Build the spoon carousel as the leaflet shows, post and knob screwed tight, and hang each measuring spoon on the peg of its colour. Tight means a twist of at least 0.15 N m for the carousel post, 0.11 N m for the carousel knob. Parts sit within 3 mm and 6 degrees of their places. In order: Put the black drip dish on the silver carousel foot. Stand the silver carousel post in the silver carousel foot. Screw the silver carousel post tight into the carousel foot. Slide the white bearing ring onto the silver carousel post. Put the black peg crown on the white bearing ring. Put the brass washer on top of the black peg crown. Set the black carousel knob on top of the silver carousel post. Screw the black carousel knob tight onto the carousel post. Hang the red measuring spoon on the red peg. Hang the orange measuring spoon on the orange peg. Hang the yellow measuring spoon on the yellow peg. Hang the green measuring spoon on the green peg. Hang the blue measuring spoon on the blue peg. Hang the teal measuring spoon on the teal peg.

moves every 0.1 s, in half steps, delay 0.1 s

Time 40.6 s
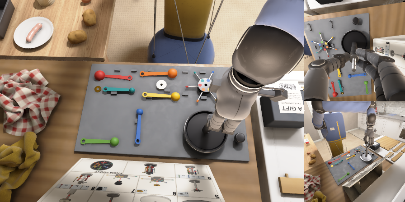C567 R538624292500600501469501405012t500478676i515513678m485513678e471535379

R502498502
hold
hold
R502498502498502502500t500506498i500496498m500496498e510498501
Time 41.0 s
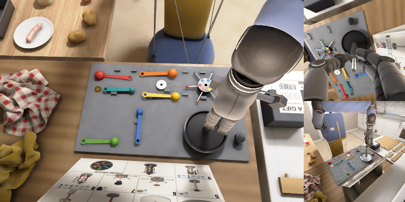C567 R538624292500600501458501409012t500478676i515513678m485513678e470535379

Rt500501500i500499500m500499500e510494503
R502498502500502500500t500499500i500501500m500501500
R502498502t500497500i500502500m500502500
Rt500496500i500504500m500504500
